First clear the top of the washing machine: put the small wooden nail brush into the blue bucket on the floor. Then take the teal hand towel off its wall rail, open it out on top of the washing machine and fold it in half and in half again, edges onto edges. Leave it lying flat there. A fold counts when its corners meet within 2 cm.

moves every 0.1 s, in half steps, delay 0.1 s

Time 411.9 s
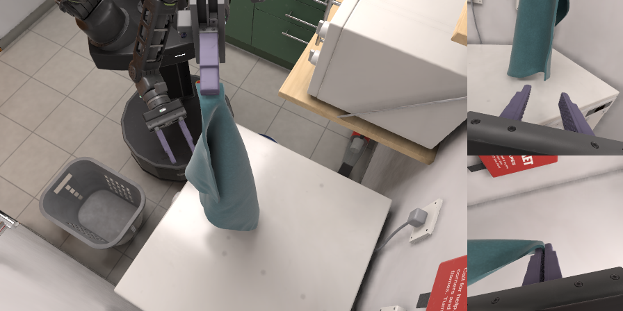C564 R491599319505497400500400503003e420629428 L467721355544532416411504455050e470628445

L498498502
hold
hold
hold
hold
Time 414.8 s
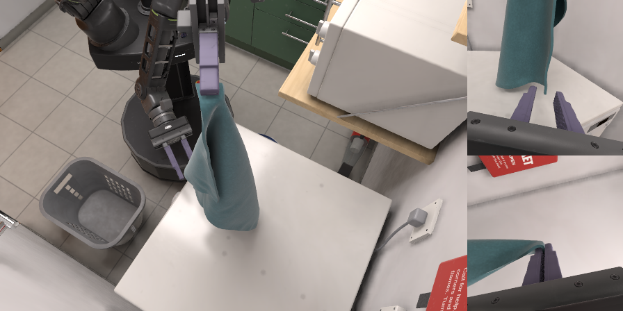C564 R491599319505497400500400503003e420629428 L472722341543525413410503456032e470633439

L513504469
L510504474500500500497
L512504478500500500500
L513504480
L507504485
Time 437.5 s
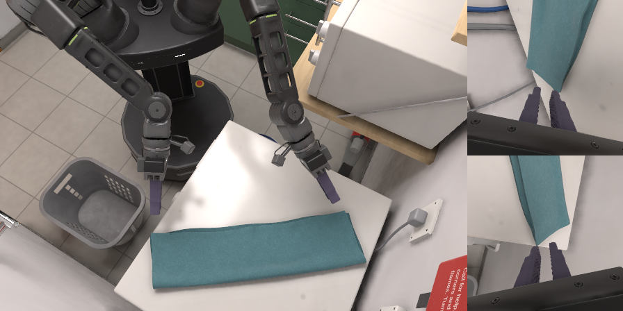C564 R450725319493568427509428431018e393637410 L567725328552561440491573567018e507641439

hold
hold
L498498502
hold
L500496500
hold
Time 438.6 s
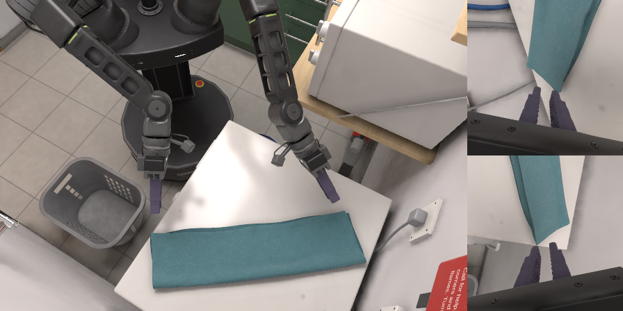C564 R450725319493568427508428431018e393636410 L567725328552561441487574566018e507641438

L498500502476472524508
L498504502471464529500e481508485
L500504500467458534504
L500504500463456535500
L500504500463454535500
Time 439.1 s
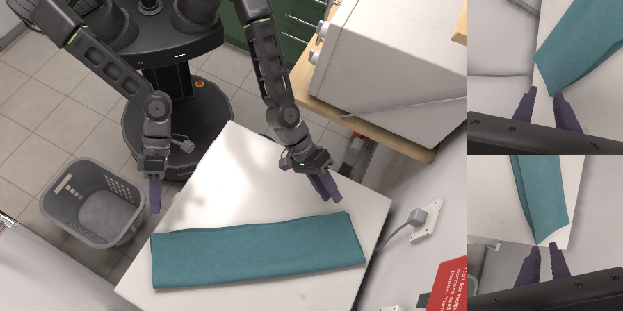C564 R450725319493568427508428431018e393636410 L567726328555560442449579534030e503642436

L498504500464454537500
L498506500464456537505
L500504500465456534500
L498506502465456534503
L499512504464458537500
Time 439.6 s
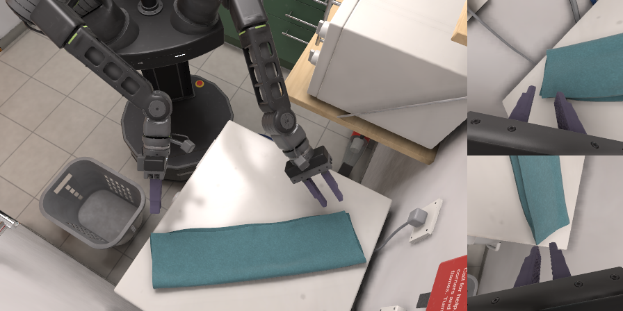C564 R450725319493568427508428431018e393636410 L567728327558561446421558480038e501645434

L501518504462458539500e492514489
L504528510464458539500
L502534510464462539500
L502534512467466534500
L502532512473472529503
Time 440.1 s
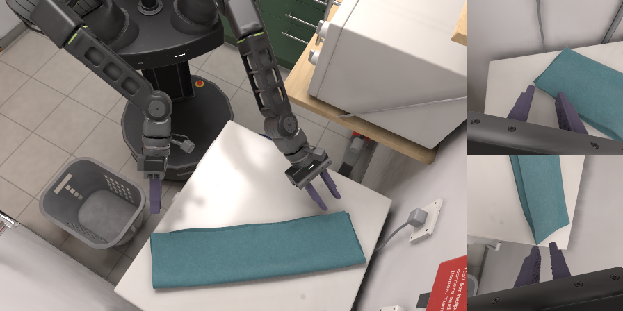C564 R450725319493568427508428431018e393636410 L568736329556564447425513435038e499648431

L501522508479480522500
L501512506486488515500
L499504504
hold
hold
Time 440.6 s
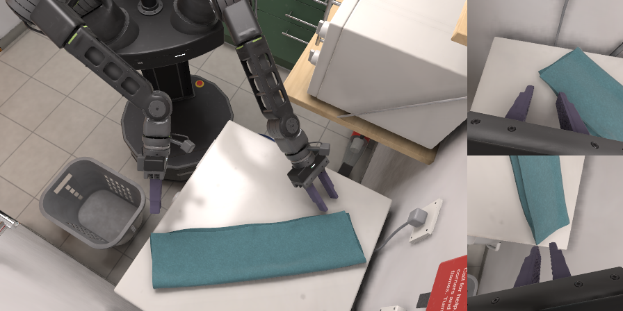C564 R450725319493568427508428431018e393636410 L568740330554564445434492426041e497650429

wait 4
L498500502
L498502502
L498504502
hold
L500502502
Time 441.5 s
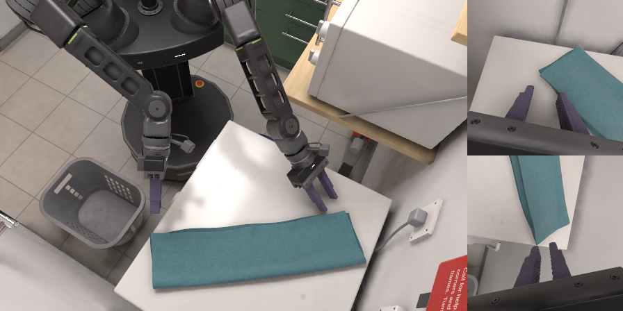C564 R450725319493568427508428431018e393636410 L568741330554564446433493426041e496651429

L500502502
L498502502
L498502502
L498502502
L498504502
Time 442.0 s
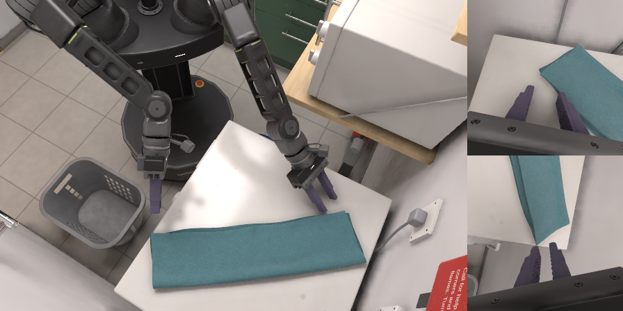C564 R450724319493568427508428431018e393636410 L568742330554564445433493426041e496652429

hold
L500498502500500500500
hold
hold
L498498502
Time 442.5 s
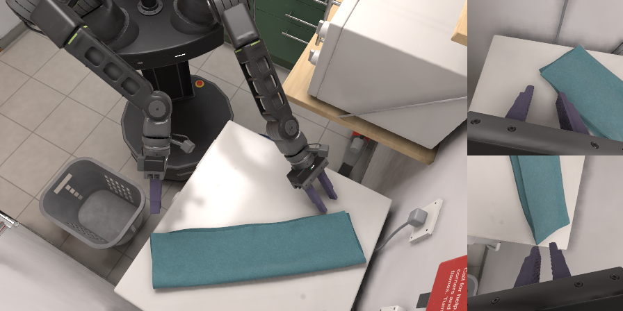C564 R450725319493568427508428431018e393636410 L569742330554564446433493426041e496652429

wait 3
L500492502496498503500
L502486500495498505500
L509482492495500505500
L520484486494500503500
L529490479
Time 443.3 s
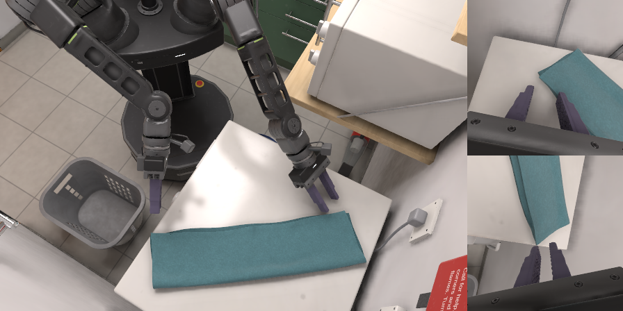C564 R450724319493568427508428431018e393636410 L570740329553564444434489425041e499651430

L532494474
L530498477
L525502481
L514506489
L507508495
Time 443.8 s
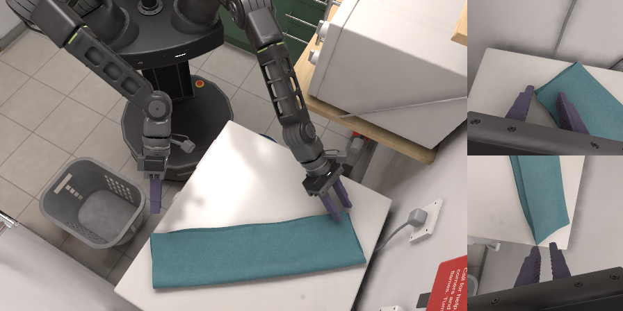C564 R450724319493568427508428431018e393636410 L578739322552564444435488425041e510659431

L502508498
L500504500500500500495
L498500500
L498498500500500500492
L496498501
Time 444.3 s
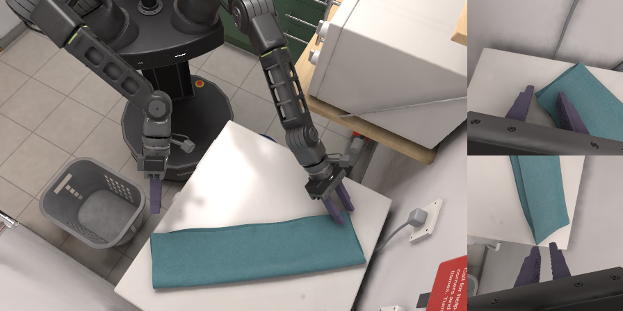C564 R450724319493568427509428431018e393636410 L579741321552564444435488425041e512662430

L496498501498500500497
L496498499
L496498501500500500497
L496498501
L496498501500500500497
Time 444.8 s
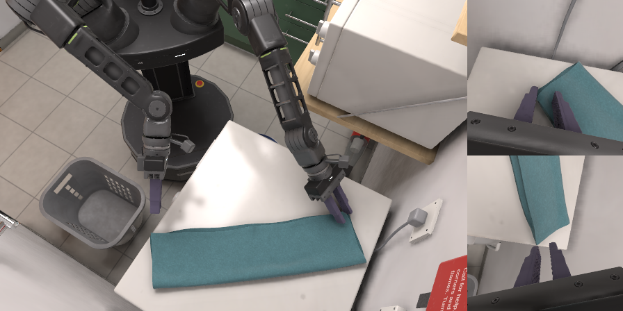C564 R450725319493568427508428431018e393636410 L578741320552564443435487425027e512662430

L496498499
L496496499500500500497
hold
L496498501
hold
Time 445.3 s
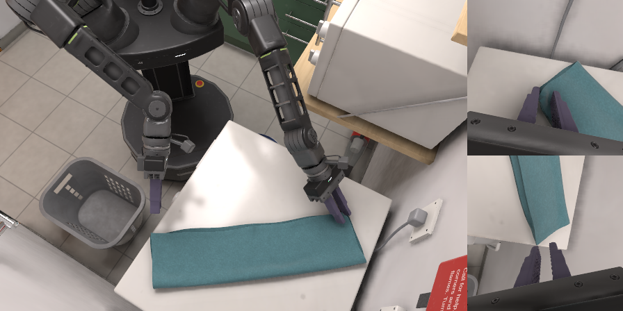C564 R450725319493568427508428431018e393636410 L578741320552564443435487425021e512663430

hold
L498496502
hold
L498498502500500500497
hold
L496496501500500500493
L496496499
L496496499500500500490
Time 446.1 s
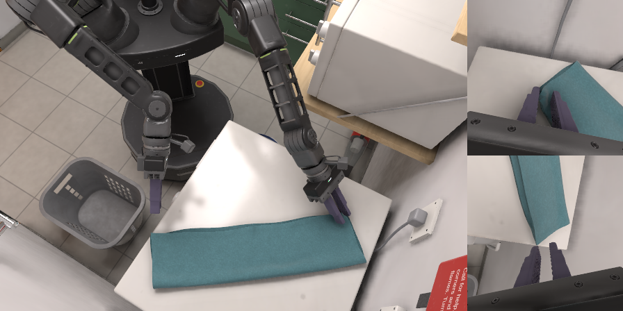C564 R450725319493568427508428431018e393636410 L577741319552564443435487425021e512663430

hold
L496496499500500498490
L496496499
L496496501500500500495
hold
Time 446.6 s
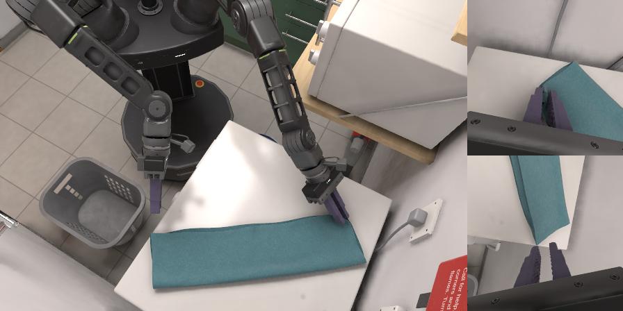C564 R450725319493568427508428431018e393636410 L577741318552564443435488425012e511664429

L498496502500500500495
L498498500500502500495
hold
L498498502
hold
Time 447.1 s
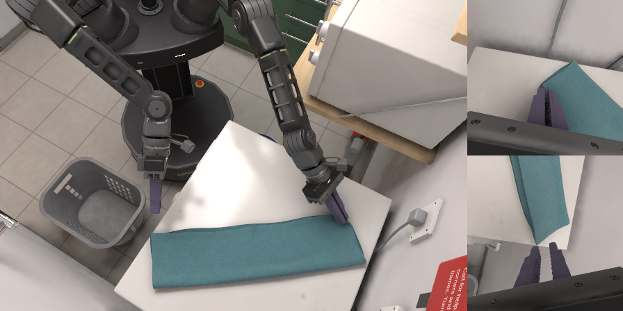C564 R450725319493568427508428431018e393636410 L577741318552564443434487426005e512664430

L498498502500500498490
hold
hold
hold
hold
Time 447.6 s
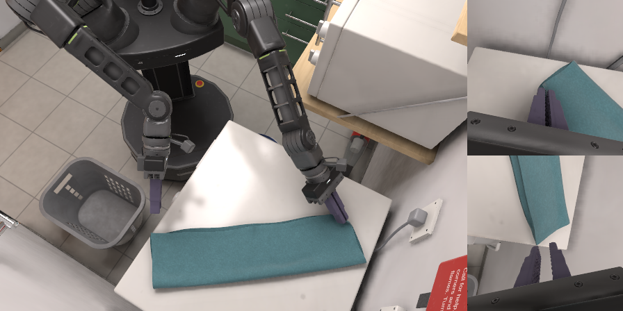C564 R450725319493568427508428431018e393636410 L577741318552564443434488426004e511664429

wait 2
L498492502
L500488502
L500484500
L502482500500502502500
L506484497500506502500
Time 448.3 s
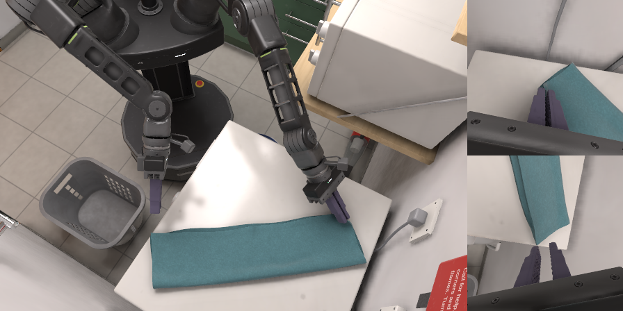C564 R450725319493568427508428431018e393636410 L577738318552564443434488426004e512663430

L508488497500510500500
L508492497500510500500
L506494497500508500500
hold
L498496502
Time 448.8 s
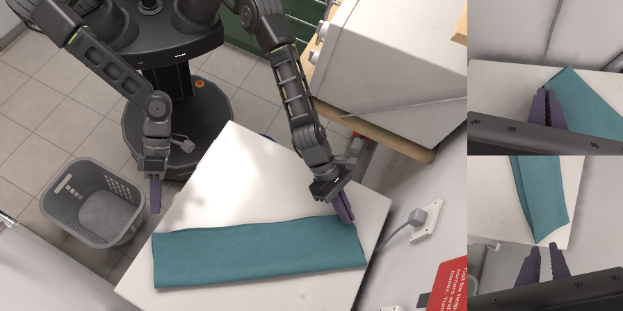C564 R450724319493568427509428431018e393636410 L579736317547565440429488431004e517664432

L498496502498502498500
hold
L498498502500500500500
hold
hold
